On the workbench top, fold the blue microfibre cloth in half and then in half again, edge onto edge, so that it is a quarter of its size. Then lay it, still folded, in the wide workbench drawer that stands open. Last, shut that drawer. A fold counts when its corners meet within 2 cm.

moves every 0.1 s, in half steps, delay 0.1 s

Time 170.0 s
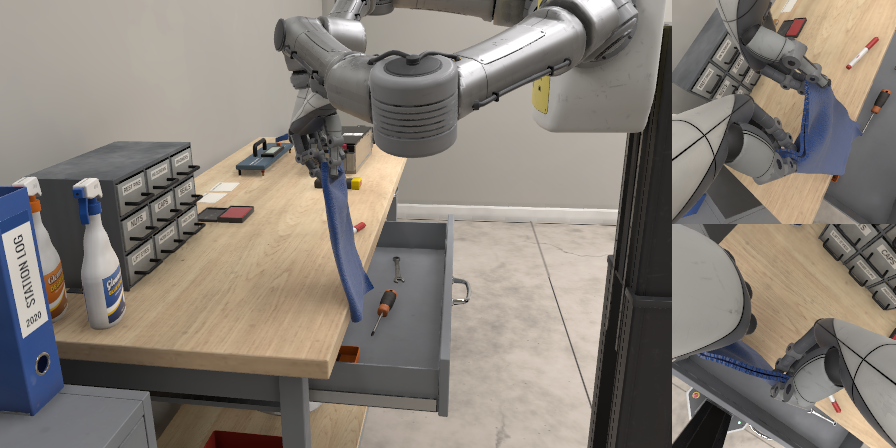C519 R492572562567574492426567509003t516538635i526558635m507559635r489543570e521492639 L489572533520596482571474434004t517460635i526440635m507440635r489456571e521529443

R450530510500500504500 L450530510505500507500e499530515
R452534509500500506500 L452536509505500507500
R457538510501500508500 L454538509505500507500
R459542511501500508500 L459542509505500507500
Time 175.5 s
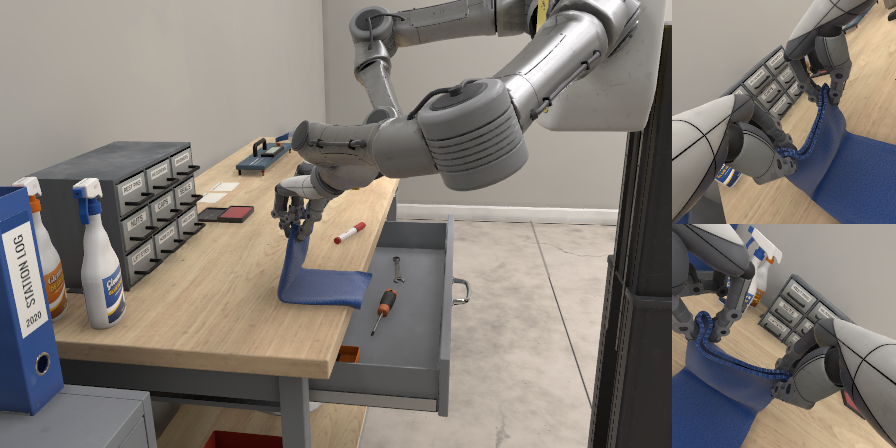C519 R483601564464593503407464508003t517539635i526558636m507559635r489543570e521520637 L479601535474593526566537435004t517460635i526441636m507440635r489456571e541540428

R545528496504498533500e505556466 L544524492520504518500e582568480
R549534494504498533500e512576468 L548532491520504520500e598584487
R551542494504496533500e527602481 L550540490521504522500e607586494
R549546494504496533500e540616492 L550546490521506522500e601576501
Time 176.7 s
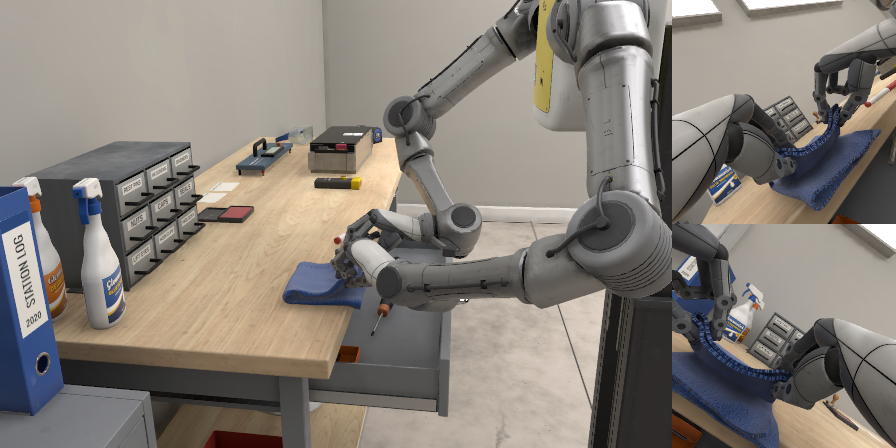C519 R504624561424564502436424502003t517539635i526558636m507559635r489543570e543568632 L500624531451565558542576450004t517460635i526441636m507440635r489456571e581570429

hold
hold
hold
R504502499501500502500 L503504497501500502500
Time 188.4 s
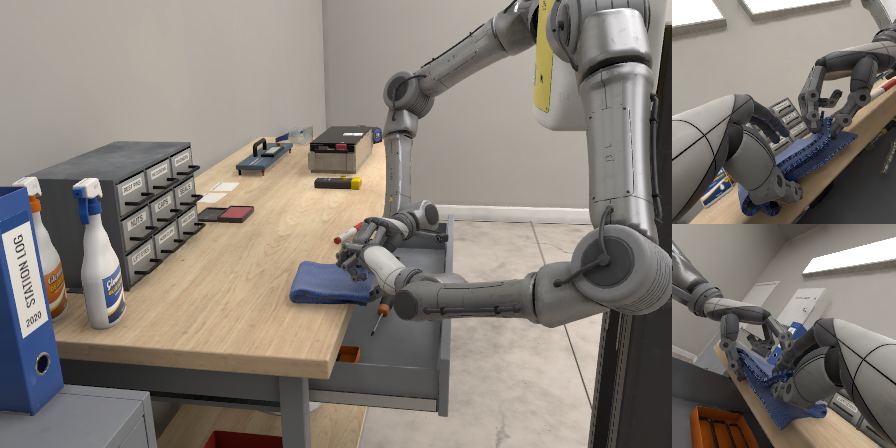C519 R510629562450562440460421453007t517539635i526563635m507562636r489544570e543554661 L503629545445562556543579456065t512490634i526408636m507408635r489456571e588584442

L499498485
L500498489
L502498493
hold
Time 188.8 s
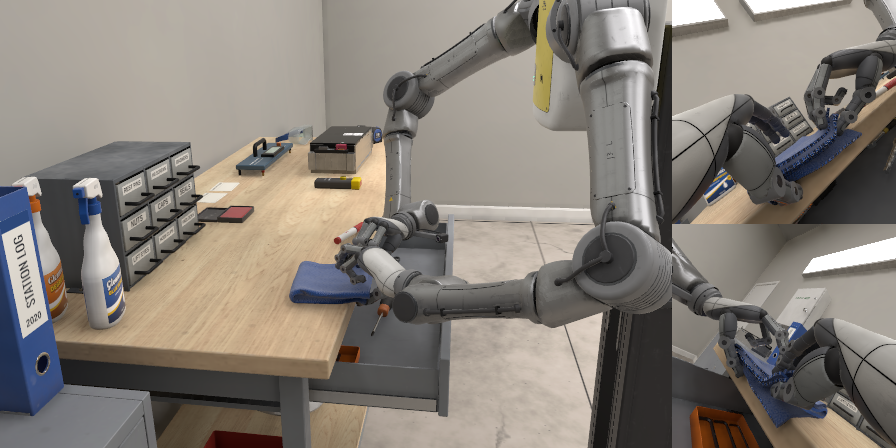C519 R510629562450562440460421452007t517539635i526563635m507562636r489544570e543554661 L503629542445561557543579456065t512490634i526408636m507408635r489456571e588582440

hold
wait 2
Rt500500499i500501500m500500499r500500501 L501504502
R500496500t499493500i500507500m500507500e493496494 L503510501
R499494498t498486500i500513500m500514500 L506516498
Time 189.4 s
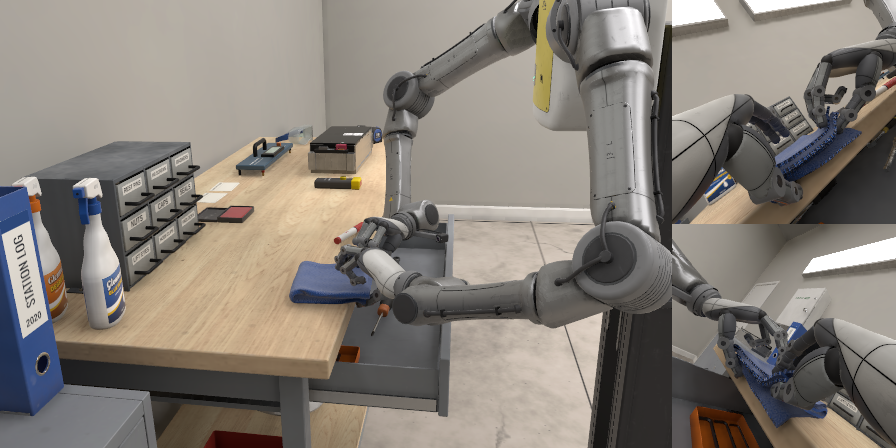C519 R510629562450562439460421453014t516536634i526566635m507566635r489544571e543554660 L503631542445561557543579456065t512490634i526408636m507408635r489456571e588583440

R499492496t498485500i500514500m500515500r500500501 L513520495
R499492498 L521518488
R499492498 L527514481
R500494500 L535504474500502500500
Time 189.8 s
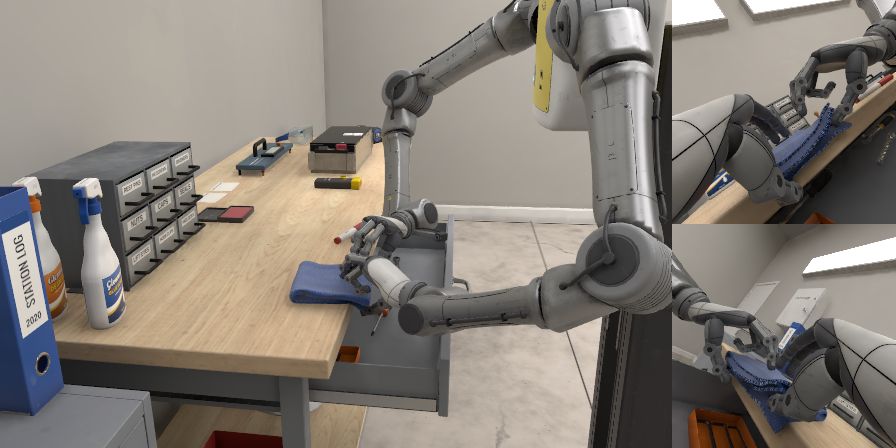C519 R510628561450562440460422452039t514523634i526578635m507578635r489544571e542553660 L506635539445561556543579456065t512490634i526408636m507408635r489456571e591582440

R501494504 L539492468500504500500
R503494507 L537478461500504500500
R504496511 L531466457500504500500
R505496513 L521460458500506500500
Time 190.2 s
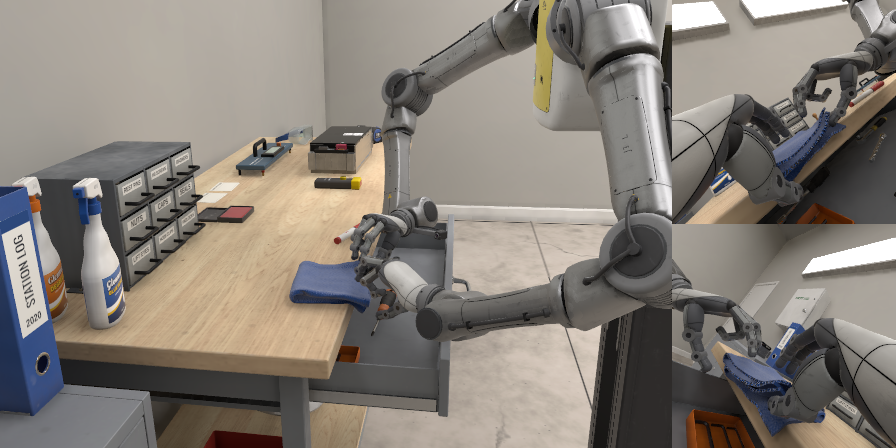C519 R510627562450562440460421452039t514523634i526578635m507579635r489544571e542552661 L514631531446562558542579455065t512490634i526408636m507408635r489456571e595576432

R506498515 L512458464500506500500
R507500519 L502464471
R508500521498502501500 L499472479500504500500
R508500522499506503500 L500484487
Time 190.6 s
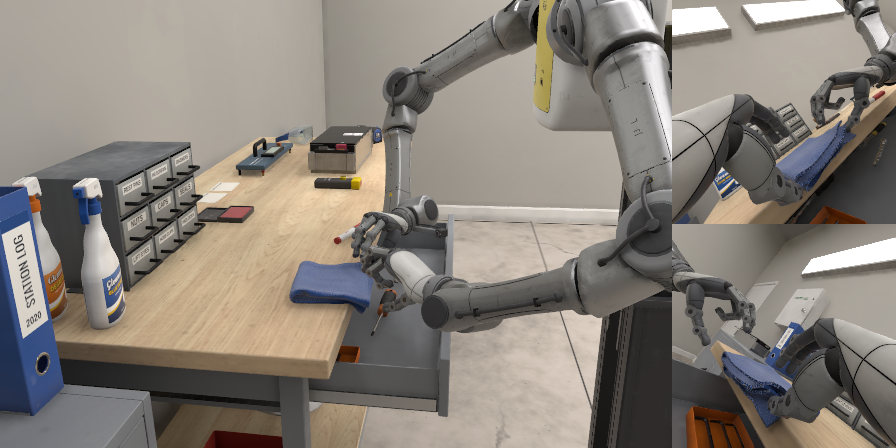C519 R511627566449561440460421453039t514523634i526578635m507579635r489544571e544552664 L515623524449562560540578453065t512490634i526408636m507408635r489456571e594567425

R509500524501512502500
R512500526500514500500
R511498524500514500500e516508515
R510498522500514500500
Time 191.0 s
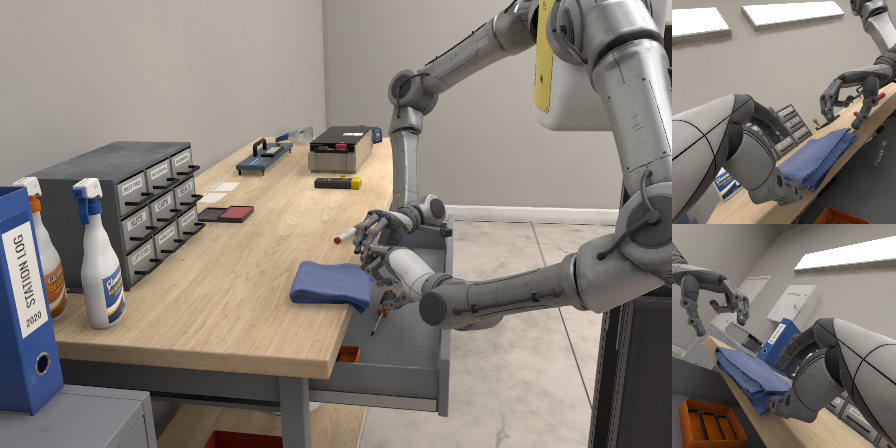C519 R512627571444562444456421457039t514523634i526578635m507579635r489544571e548553668 L515623524449562560540579453065t512490634i526408636m507408635r489456571e594566424

R507500519500512500500
R506500511
hold
hold
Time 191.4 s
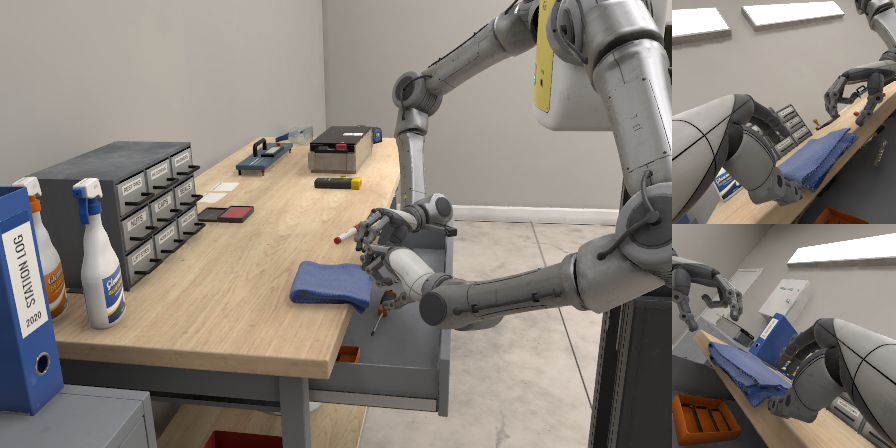C519 R513627573441562448454421459039t514523634i526578635m507579635r489544571e550555669 L515623524449562560540579453065t512490634i526408636m507408635r489456571e594566424

R503498501
R504498500500502500500t500499500i500501500m500501500 Lt500502500i500498500m500498500
R510500492500510500500t499496500i500504500m500504500 L503496497500502500500t499506500i500495500m500495500
R517502483500518500500t499492500i500508500m500508500 L504494492497504499500t499509500i500492500m500491500
R521504471498526501500 L501490487495506498500t498510500i500490500m500490500
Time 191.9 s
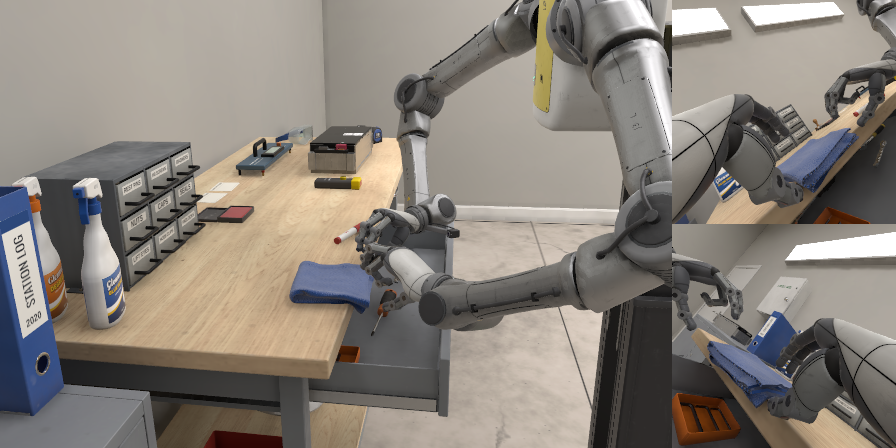C519 R514627572438562452451421462046t513519634i526582635m507583635r489544571e552559669 L515623523450562560540578452075t511495634i526403636m507403635r489456571e593565423

R522506462498534501500e540574464 L503488484492508496500t498511500i500489500m500489500
R514510458501540502500e541580450 L502488482492510495500t498511499i500489499m500489500
R508512459501540502500e543580439 L501488480493510494500t499508499i499495500m500491500
R502514459500542500500e542576431 L499486481493510494500i500495499
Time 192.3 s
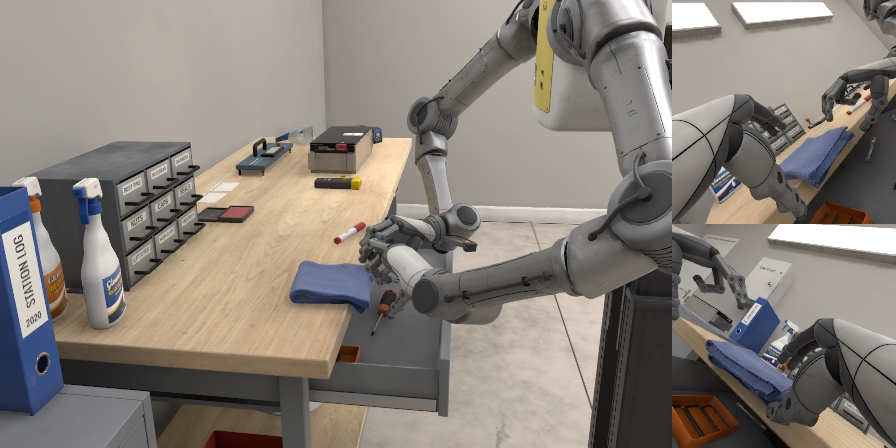C519 R516630564428562469443421476055t513515634i526586635m507587635r489544571e561574660 L515621519456567560539574446102t509508634i526390635m507390635r489456571e587557418

R495514459502542499500 L502488482492508495500
R488514457504540500500 L502488482492508496500t500501500
R482514458509538501500 L504488483494508496500
R480512463511532500500 L503488486494508496500
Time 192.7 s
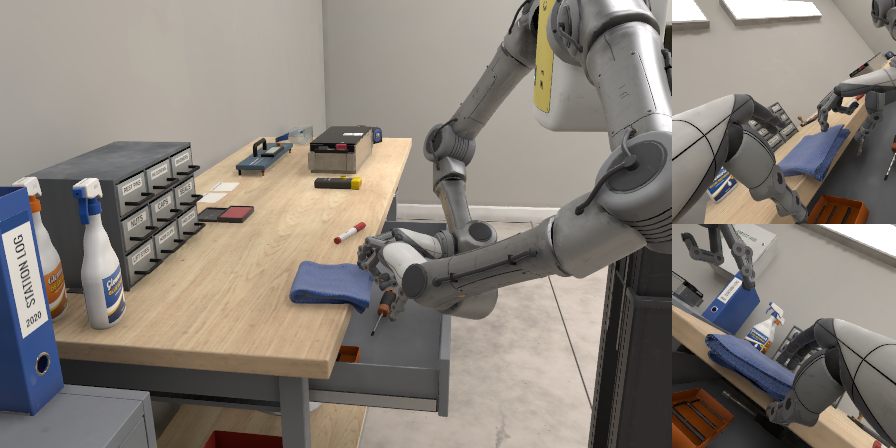C519 R513633556422562493438422491055t513515634i526586635m507587635r489544571e569588642 L515619515462572559538570440104t509510633i526388635m507388635r489456571e581548414

R478510470512524498500 L500490489494506496500
R481506477510516498500 L501494491497506497500
R486504486508510499500 L500494496497504499500
R493502494504506500500
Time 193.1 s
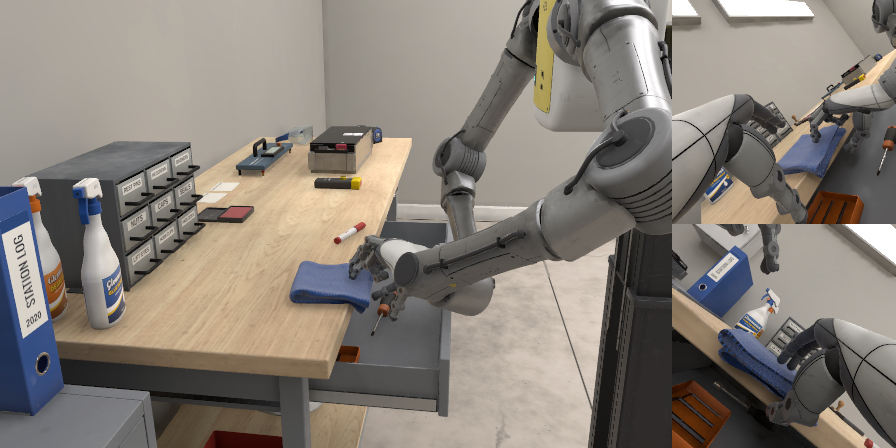C519 R509635551423563508436423493055t513515634i526586635m507587635r489544571e571591630 L515617513466574558537567436104t509510633i526388635m507388635r489456571e578543413

R499500498502502499500e494496489
hold
hold
R486494503504498500500
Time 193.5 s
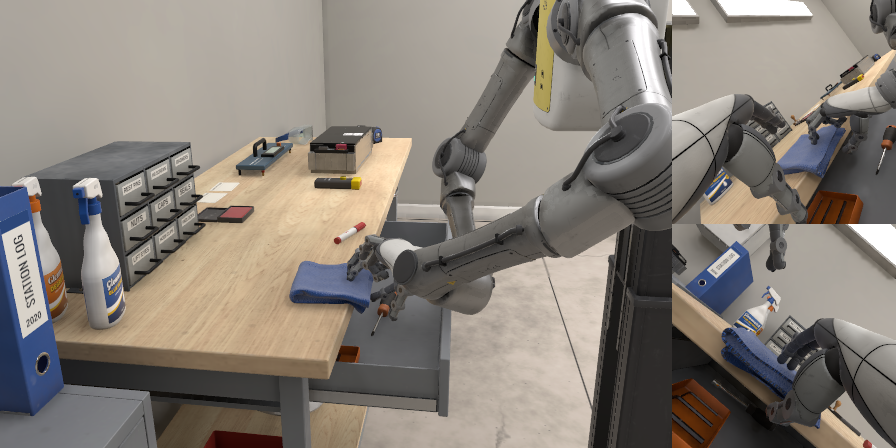C519 R509635551423563509436424493055t513515634i526586635m507587635r489544571e570591629 L515617513466574558537567436104t509510633i526388635m507388635r489456571e578542413

R472490504511496500500 L503498501
R467492504513496500500
R475496503508496499500
R488496502504498500500
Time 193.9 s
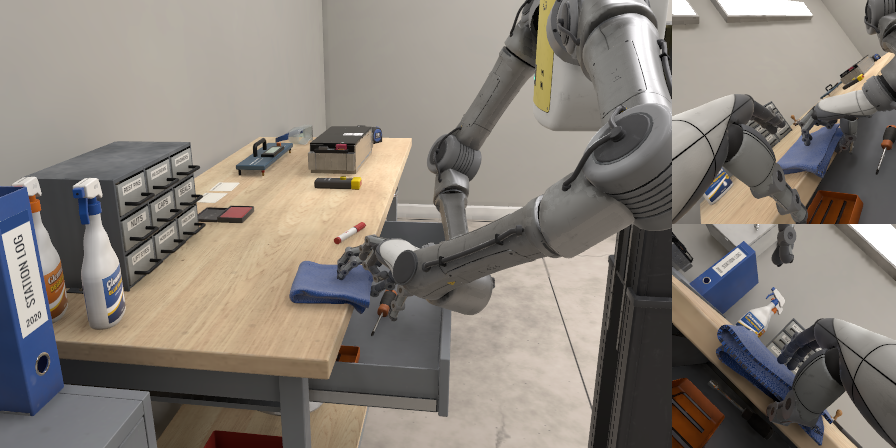C519 R502634551423563511436424486055t513515634i526586635m507587635r489544571e566589630 L515617513466574558537567436104t509510633i526388635m507388635r489456571e578542413

hold
hold
hold
R502500499507498497500t501504500i500498500m500498500
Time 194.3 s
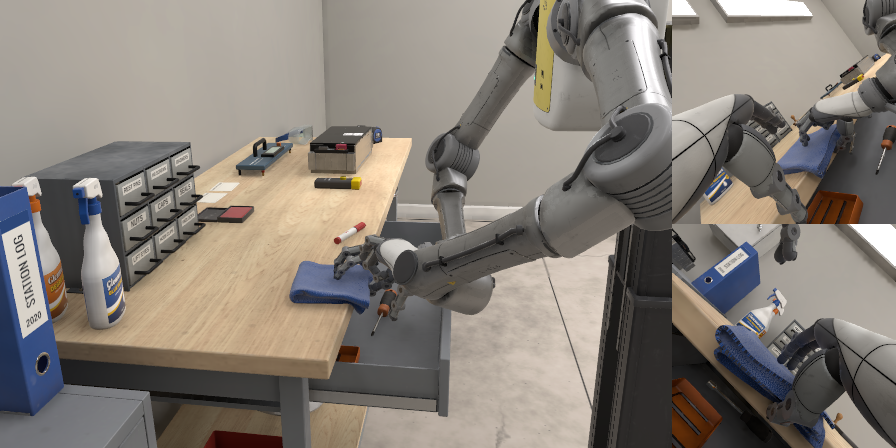C519 R502634551423563512436424485056t513514634i526586635m507587635r489544571e566588630 L515617513466574558537567436104t509510633i526388635m507388635r489456571e578542413

R503500497516494496500t501508500i500495500m500495500
R502498495522492496500t500502500i500491500m500492500e481490501
R504496494524492495500i500489500m500490500
R504494494526490497500i500488500m500489500
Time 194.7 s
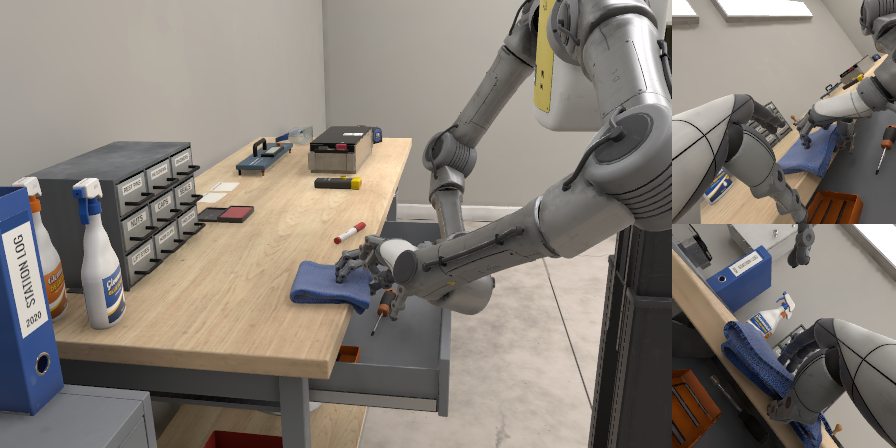C519 R502634550424563518435430469044t513517634i526577636m507577635r489544571e563587630 L515617513466574558537567436104t509510633i526388635m507388635r489456571e578543413

R507494495527488498500i500488500m500489500
R509492495528488500500i500487500m500489500
R509492497526490501500t500505500i499496499m500499500
R508492499524490502500t501514498i499493497m500497498r500500498e481486501
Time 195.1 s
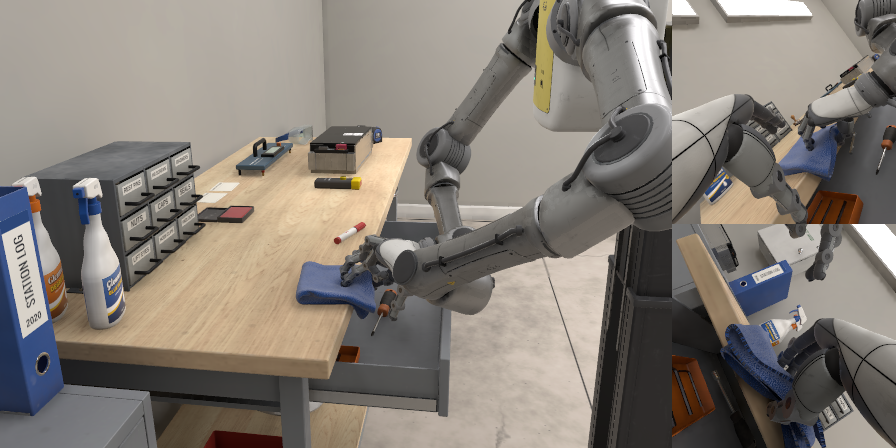C519 R503632550422559524438437453035t513517634i526570637m507567635r489544571e561585631 L515617513466574558537567436104t509510633i526388635m507388635r489456571e578542413

R508490499520490503500t502523496i498489496m500493497r500500497e481484501
R507490502517492504500t502522495i499488496m499491496r500500497e485488501
R506490504515492507500t501518496i499491498m499493498r500500497
R504492505513494506500t499504500i500495500m500497500r500500497
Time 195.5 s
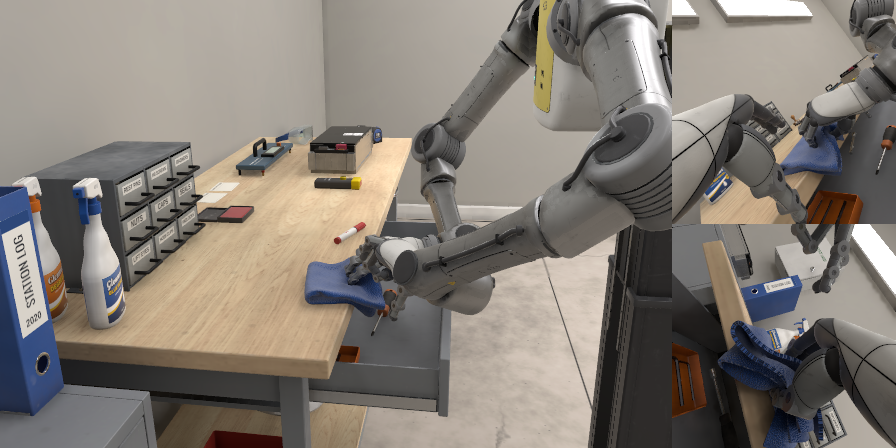C519 R504630550418551526445443440009t516536632i525561634m506562633r489544568e557582631 L515617513466574558537567436104t509510633i526388635m507388635r489456571e578543413

R502492506510496503500t499498501i500498501m500499501r500500497
R502494506505496502500t499500500i500497500m500498500r500500497
R504494505503498503500t500503500i499496500m500496500r500501497
Rt500504499i499496499r500501497
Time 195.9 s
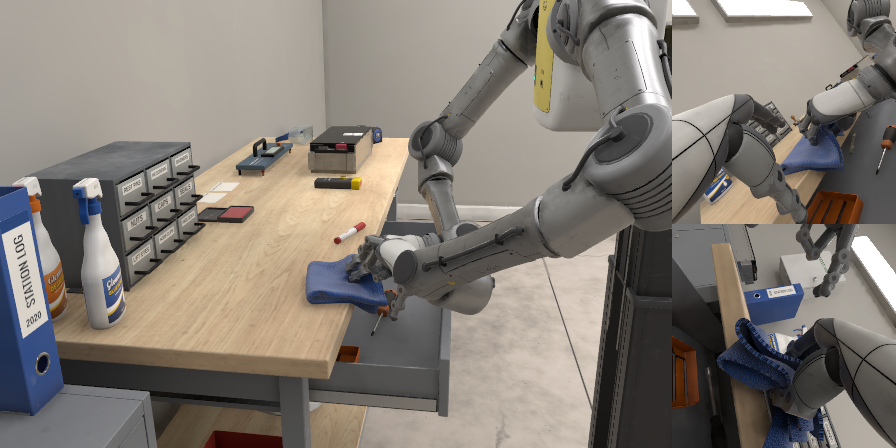C519 R504629550417549527447444436011t516534633i525560635m506561634r489544564e556581633 L515617513466574558537567436104t509510633i526388635m507388635r489456571e578542413

R503496503t500504499i499496499r500501497
Rt500505499i500495499m500496499
Rt500505499r500501498
Rt500506499
Rt500507499m500496499r499501499
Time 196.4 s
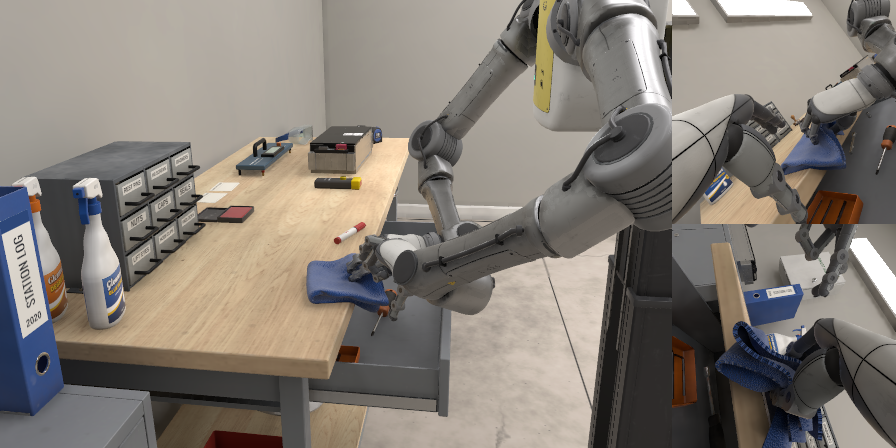C519 R505629551417549527447444436009t516533633i526558635m507559635r489546560e556581633 L515617513466574558537567436104t509510633i526388635m507388635r489456571e578542413

Rt500507499i499496499
Rt500507499
Rt500508498i499495498m500495498
Rt500507498
Rt500506499i499496499m499496499
R501498502492502501500t500506499r501500501
R501498502484504502500t500506499
R501498502477506502500t500506499r500499502
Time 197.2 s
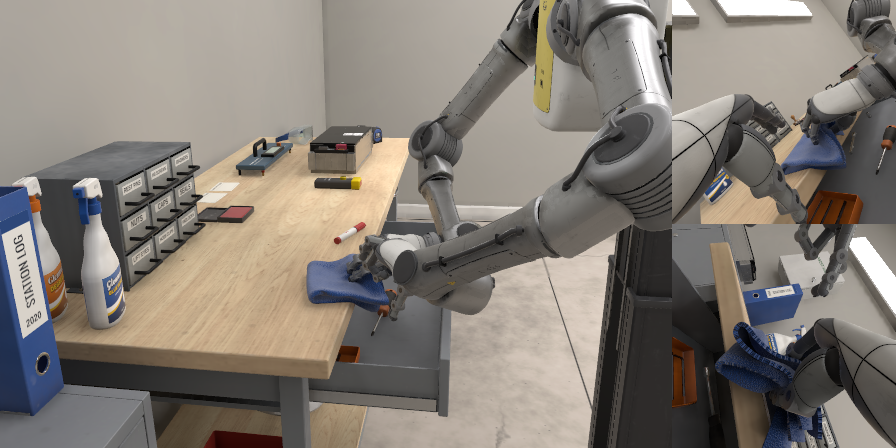C519 R504629551417550525446440441009t516533634i525558636m506558636r489546561e557582633 L515617513466574558537567436104t509510633i526388635m507388635r489456571e578542413

R501498502471508502500t500505499m500497499r500499502
R499498503467510504500r500499503e514512491
R500498504467510504500i500496499
R499498503467510504500r500500502
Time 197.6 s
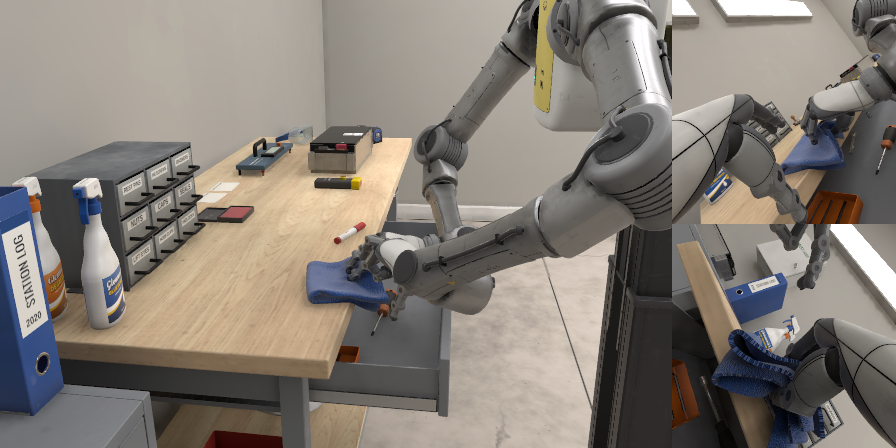C519 R504629551418554519444428459009t516532634i526557636m506558636r489545564e561585632 L515617513466574558537567436104t509510633i526388635m507388635r489456571e578542413

R499498503467510504500t500504499i500497499
R499500503467510504500r500499502
R499498503467510504500r500499502
R499498503467512504500t500504500r500499503e513510484
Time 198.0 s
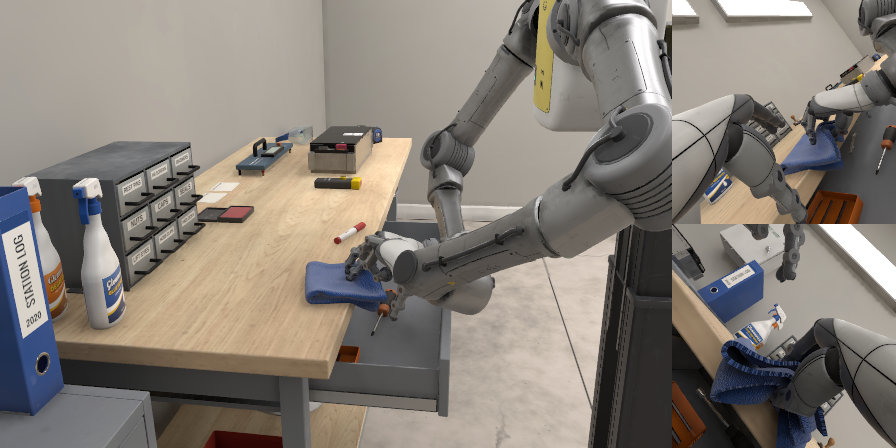C519 R503629551418555513443421479009t515532634i526557636m506558636r489544565e565588630 L515617513466574558537567436104t509510633i526388635m507388635r489456571e578542413

R499498503469510503500t500503500m500498499
R500498504474508503500r500500502
R501500504480508503500i499498500
R501500502488504502500r500500501
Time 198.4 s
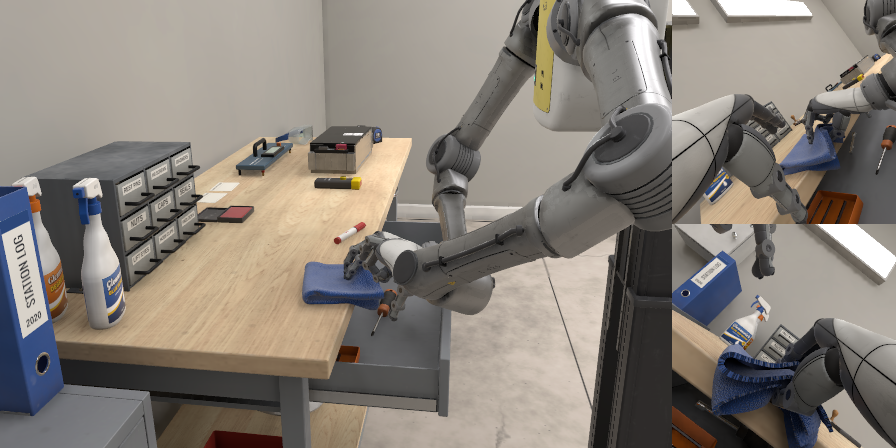C519 R503629551417556506444417500009t515532635i526557636m507558636r489544568e568590628 L515617513466574558537567436104t509510633i526388635m507388635r489456571e578542413

Rm500497499r500500501
R501498502498500501500t501504499
Ri500497499r500500501
R503500501
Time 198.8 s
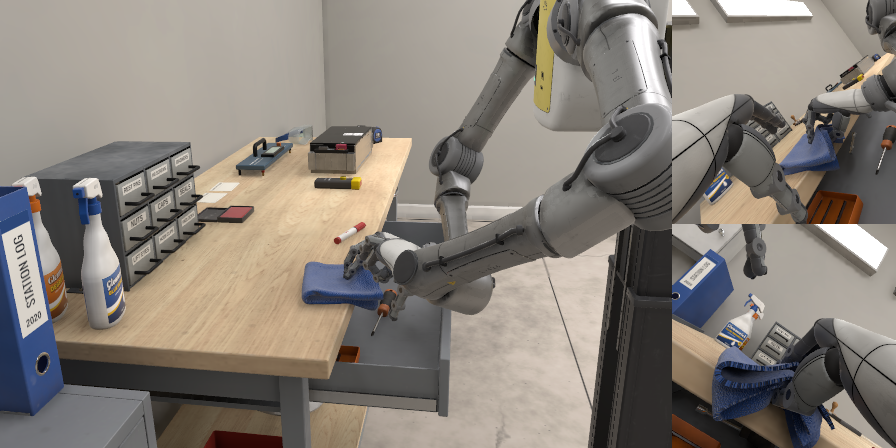C519 R502629551417556505444417504009t515531635i526557636m507558636r489544569e568590627 L515617513466574558537567436104t509510633i526388635m507388635r489456571e578542413

R504502500t500499500i500504501m500504501
R506504500t498490500i502521502m500518501r500500501
R506506500500500496500t497483500i501530501m500523500r500500502
R509508501499500492500t497480500i499522499m500526498
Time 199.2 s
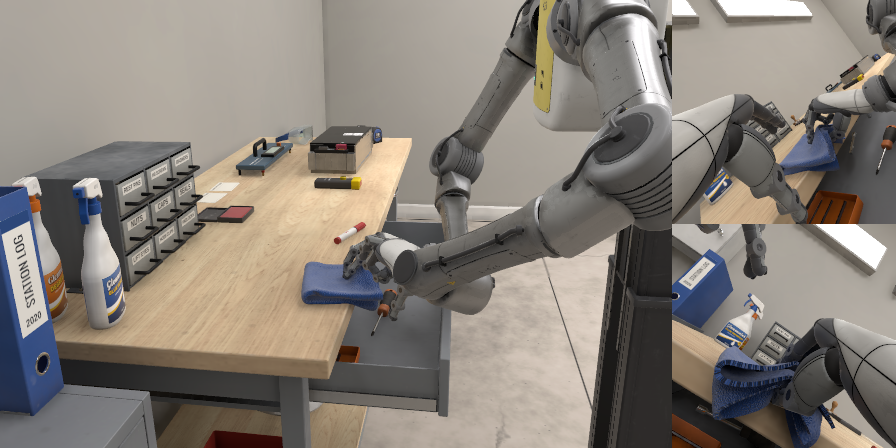C519 R503630551417556505445417504019t516533634i527568638m507568637r489544570e568590627 L515617513466574558537567436104t509510633i526388635m507388635r489456571e578542413

R509510501498500490500t496476500i498515498m500515499
R511514500500500489500t496473500i498505498
R509516501500500489500t495469501
R507512502498500490500t498488500
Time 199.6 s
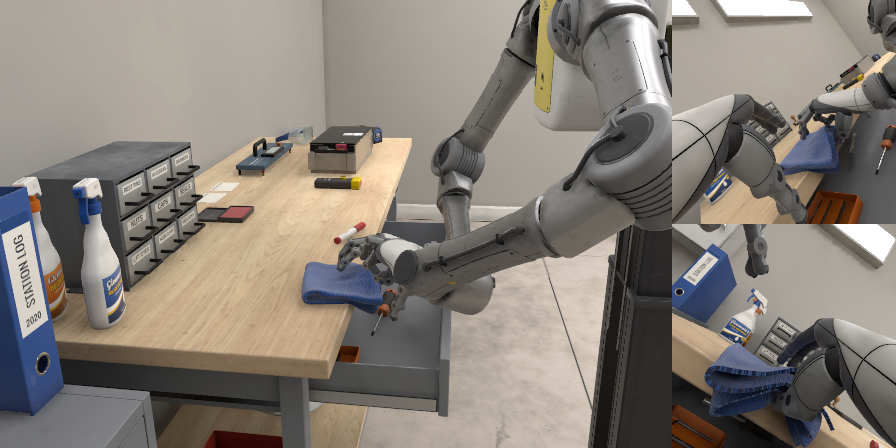C519 R504632550421562505439421504058t512513634i526587636m507588636r489544572e570591628 L515617513466574558537567436104t509510633i526388635m507388635r489456571e578543413

R507506502498500490500t501504501
R507506502499500492500t501509501
R507504502499500492500
R505504502501500491500
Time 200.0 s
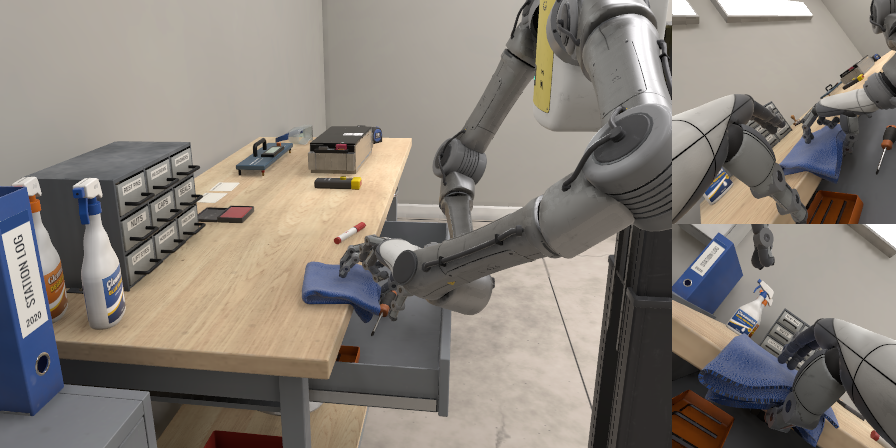C519 R505634550426567505433425505059t512512634i525587635m507588636r489544572e571591629 L515617513466574558537567436104t509510633i526388635m507388635r489456571e578542413

R503504503500500489500
R504502500498500490500
R506500500499500492500e494496502
R505500502499500492500
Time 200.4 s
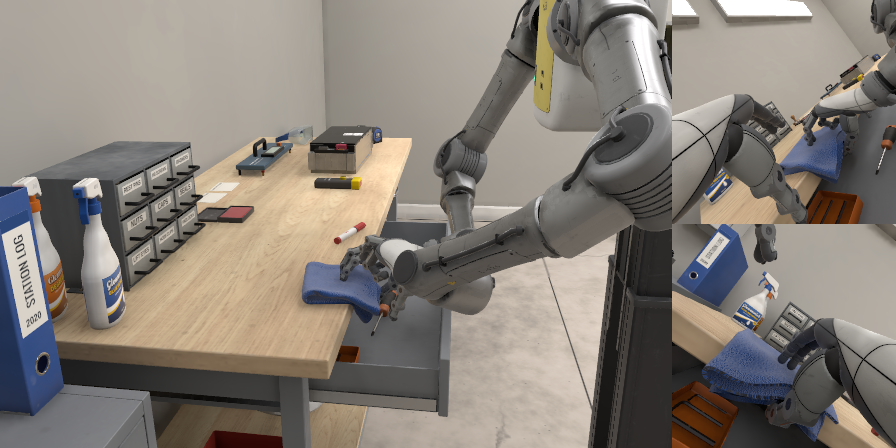C519 R506635550431572505428431505058t512513634i525588635m507588636r489544572e571591630 L515617513466574558537567436104t509510633i526388635m507388635r489456571e578542413

R505500502498500490500
R505500502498500490500m500500499
R505500502500500494500m500499499
R504500500500500496500
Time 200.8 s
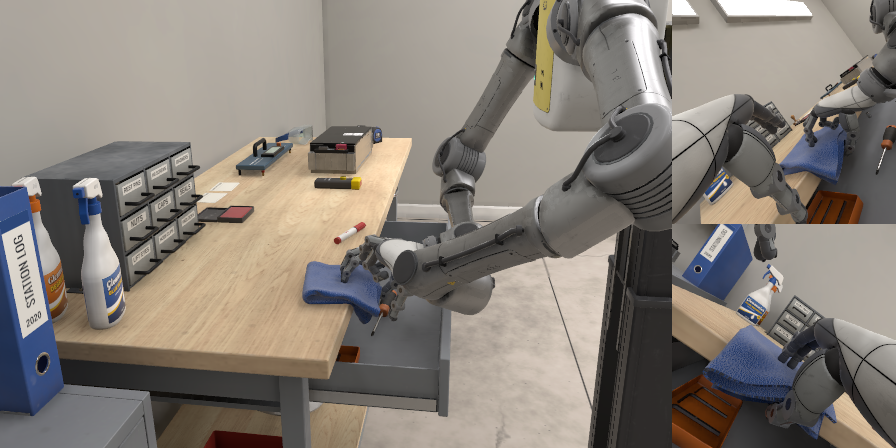C519 R507636550436577504423436505059t512514634i525588635m507589635r489544572e571591631 L515617513466574558537567436104t509510633i526388635m507388635r489456571e578542413

R503500501t500504500i500497500m500496500r500500499
R503500501499500498500t500509499i500495500m500494500r500500497
Rt500510499i500494500
Rt500507499m500494499r500500497
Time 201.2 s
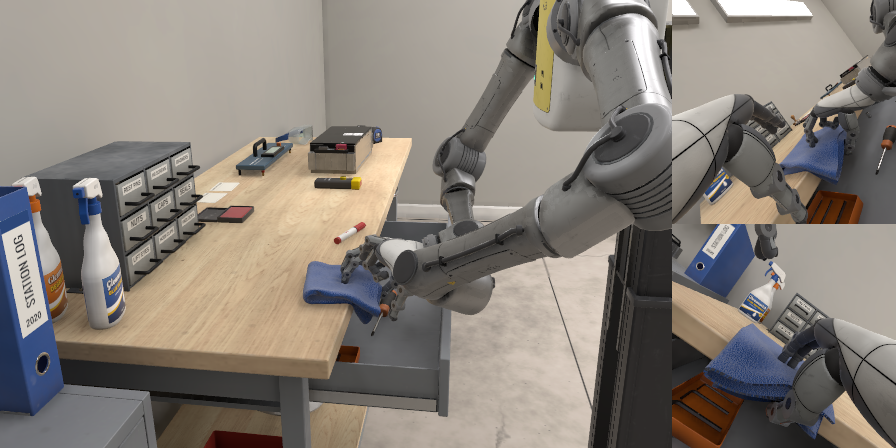C519 R507636550437578504423437505052t513519634i525587636m507587635r489544570e571591631 L515617513466574558537567436104t509510633i526388635m507388635r489456571e578542413

Rt500502500i500495500r500500497
Rt499499500r500500497
Rt499498500r500500497
Rm500496500r500501499
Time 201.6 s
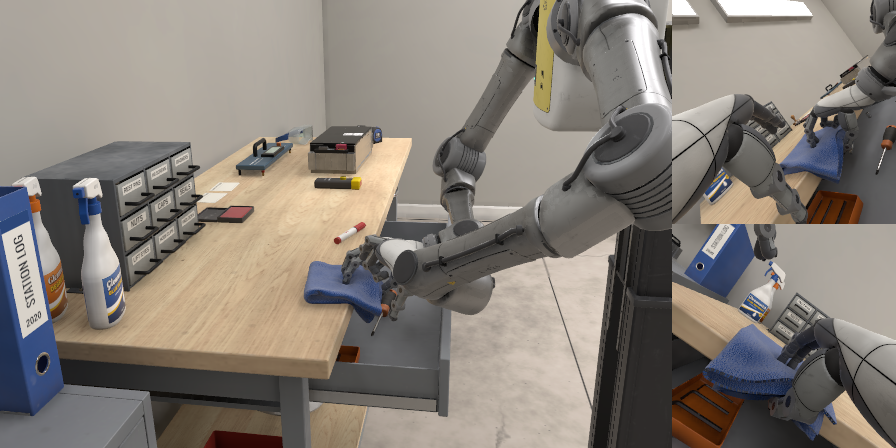C519 R507636550437577504423437505047t514521634i526585636m507585635r489544565e571591631 L515617513466574558537567436104t509510633i526388635m507388635r489456571e578542413

Rt499498500r500500501
Rr500500502
R501500502499500498500i500498500m500497500
R497500503500498494500t499495501i500501500m500501500r500500502
R494500507500496489500t498491500i500506500m500506500r500499504
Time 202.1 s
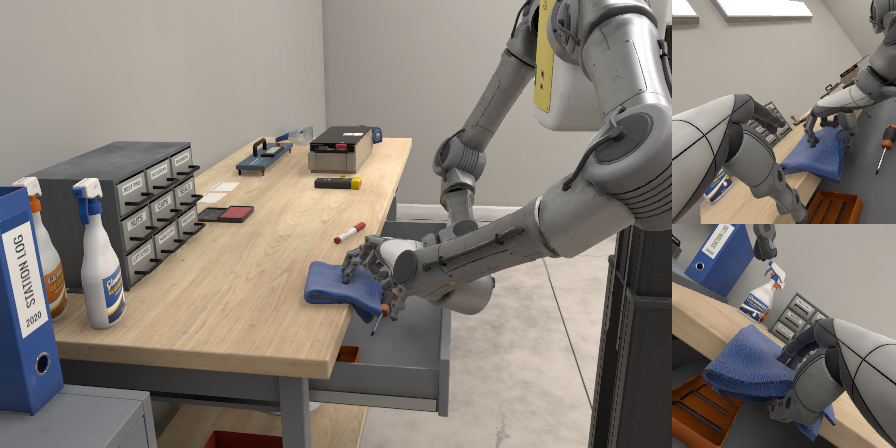C519 R507636550438578504422438505049t513519634i526585636m507585635r489544567e570591632 L515617513466574558537567436104t509510633i526388635m507388635r489456571e578542413

R490500508500494487500t498489500i500509500m500509500r500499504
R485500510499492485500i500508500m499508500
R482498509499492485500i500505500m499506500
R482496509499492485500i500503499
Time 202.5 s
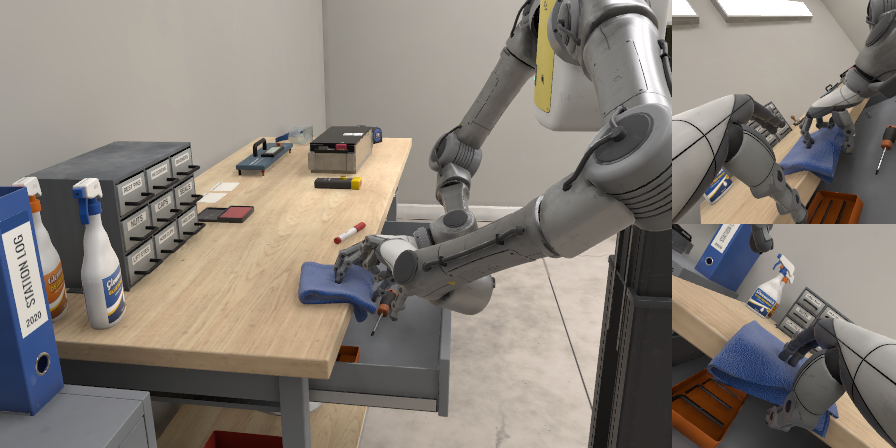C519 R504636552446584500416446501069t512509634i526594636m507595635r489543571e568588636 L515617513466574558537567436104t509510633i526388635m507388635r489456571e578542413

R482496509500492487500
R482496509501492491500e477480517
R482496509500494494500m500499500
R486496507500494494500i500499500
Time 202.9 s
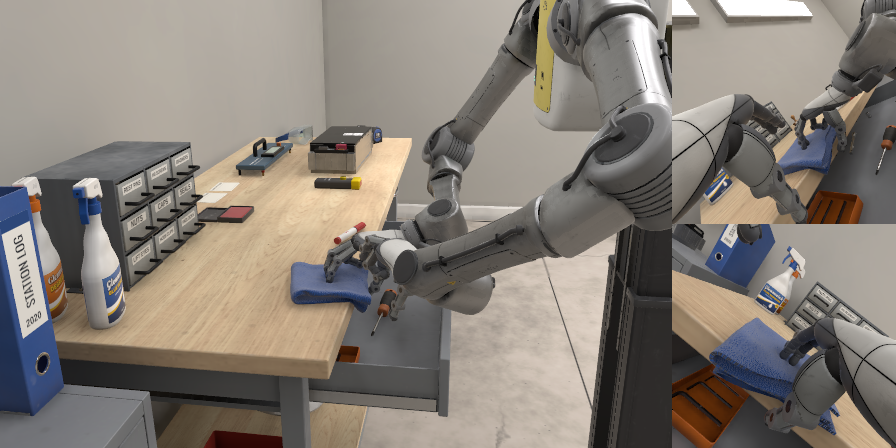C519 R500635553452588498413452496072t512508634i526596635m507596635r489543571e564585640 L515617513466574558537567436104t509510633i526388635m507388635r489456571e578542413

R489498506499494496500i500499501
Ri500498501m500499501
R499500503500498500500m500499501
Ri500498500m500498501
